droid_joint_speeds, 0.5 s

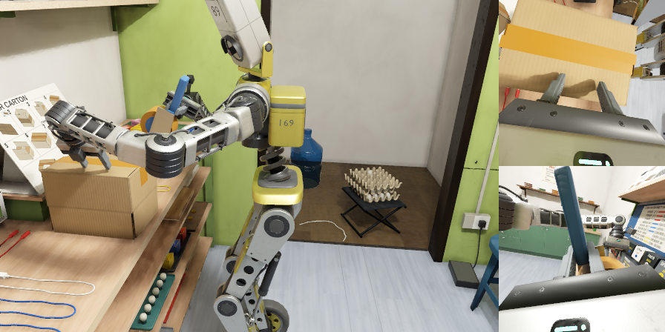R joints 40 27 -51 137 67 -30 -29, 282 99 346, 5 99 10, 90 -9 43, 22. L joints 78 61 -67 84 116 -91 -70, 467 274 227, -5 -57 -82, -100 8 0, 60. Torso joints 432. Base. Camera -49 1323 675, 7 -92 -38, -100 -8 1

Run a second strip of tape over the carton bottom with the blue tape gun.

[0.06, 0.31, 0.21, -0.14, 0.23, -0.19, 0.14, 1.00, 0.00, 0.01, 0.05, -0.23, 0.08, -0.11, -0.18, 0.45, -0.001, 0.000, 0.000, 0.000]
